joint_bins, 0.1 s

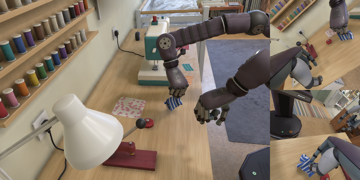R joints -25 73 -38 42 -143 -89 50, 689 32 105, 15 -16 -98, -64 73 -22, 0, tips 15 26 140, 17 41 141, 7 38 65, -9 37 57, -23 35 52. L joints -38 13 -54 128 -135 -4 117, 568 259 165, 0 0 -100, -100 0 0, 20, tips 15 -16 140, 15 -67 140, 6 -35 80, -9 -32 70, -22 -32 62. Torso joints 461. Camera 677 841 674, 20 -81 -55, -98 -19 -8

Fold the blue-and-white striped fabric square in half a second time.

114 125 114 146 126 138 92 0 128 128 128 128 128 128 128 128 128 128 128 128 128 128 128 126 128 126 128 128 127 129 44 128 128 128 128 128 128 128 128 128 128 128 128 128 128 128 127
